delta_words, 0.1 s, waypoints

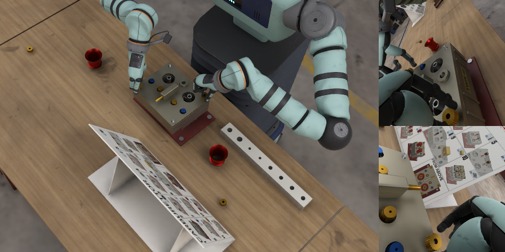R -79 1220 850, 0 100 0, -22 0 -97, 20, tips 12 16 104, 13 62 105, 5 36 62. L 117 1218 823, 0 100 0, 92 0 -40, 3, tips 2 -26 105, 24 -46 106, 5 -38 57. Base. Camera 2143, 5 86 50, 100 -6 0

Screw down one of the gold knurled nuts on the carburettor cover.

R right 0 tipaway 0 close 1t500500500i500500500m500500500 L away 1 tipaway 0 open 2t497501499i502499499m500500500 B500500500
